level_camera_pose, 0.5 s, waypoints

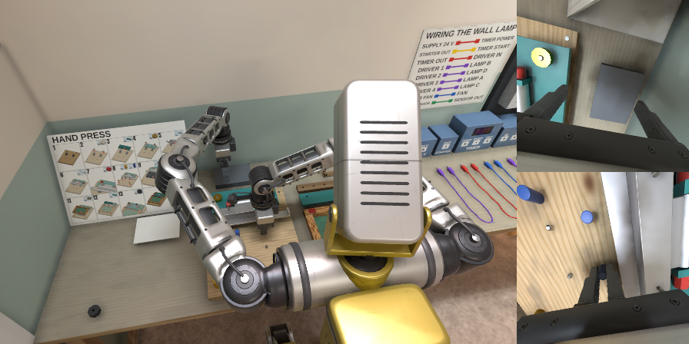R -7 777 576, 0 100 0, -17 0 99, 13. L -137 722 801, 1 100 0, -17 0 99, 110. Base. Camera 814, -2 68 73, 100 3 0
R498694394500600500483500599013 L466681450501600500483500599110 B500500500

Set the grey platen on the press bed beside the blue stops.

R498694394500600500483500599028 L466681450500600500484500599110 B501500500
